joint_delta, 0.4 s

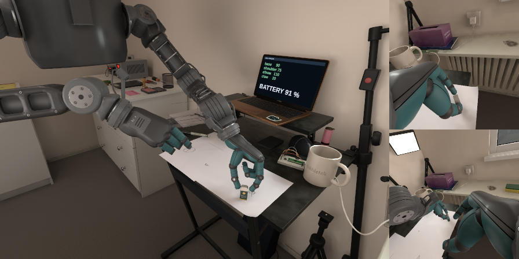R joints 51 32 -67 99 -131 40 -110, 556 52 171, -11 69 -71, 99 15 0, 33, tips 15 13 125, 15 80 126, 6 43 74, -10 40 67. L joints 34 23 -40 79 9 -63 79, 679 180 43, 21 -30 -93, -82 -58 1, 10, tips 16 -29 123, 16 -65 124, 6 -43 73, -10 -40 66. Torso joints 495. Camera 940 -208 413, -70 58 -42, 63 77 0

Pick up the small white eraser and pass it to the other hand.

R500500500500500500500501t500500500i500500500m500500499r500500500 L500500500500500500500501t499499501i499500501m500500501r500500501
